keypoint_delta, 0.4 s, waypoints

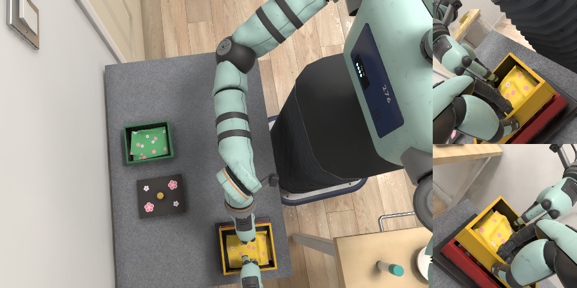R 56 828 -28, 1 100 0, 9 0 -100, 0, tips 13 34 103, 18 46 104, 4 47 104. L 65 826 -129, 0 100 1, 10 1 -99, 0, tips 14 -34 103, 18 -46 104, 4 -47 105. Base. Camera 918, -2 98 21, 100 2 0

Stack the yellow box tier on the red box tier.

R500504502t502517492i499491496m500496498 L500504504t502485493i499510496m500504498 B500501500
